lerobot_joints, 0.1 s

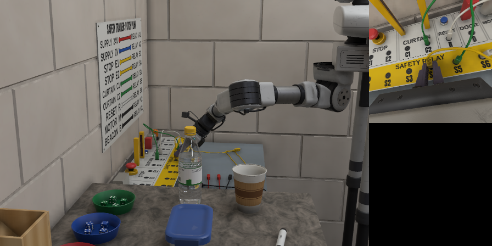R joints -46 97 111 118 -41 -66 -96, 802 -55 71, 67 6 -74, 10 -100 0, 12. Torso joints 680. Base. Camera 363 1634 641, 23 -94 -25, -97 -24 0
{"j1.pos": -46.1, "j2.pos": 96.9, "j3.pos": 110.7, "j4.pos": 118.0, "j5.pos": -40.7, "j6.pos": -65.5, "j7.pos": -95.7, "grip.pos": 11, "t1.pos": 680.1, "forward.pos": 0.0, "left.pos": 0.0, "turn_left.pos": 0.0}

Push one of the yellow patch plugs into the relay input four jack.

{"j1.pos": -45.9, "j2.pos": 96.1, "j3.pos": 111.3, "j4.pos": 117.5, "j5.pos": -39.8, "j6.pos": -65.4, "j7.pos": -95.9, "grip.pos": 0, "t1.pos": 680.1, "forward.pos": 0.0, "left.pos": 0.1, "turn_left.pos": 0.0}
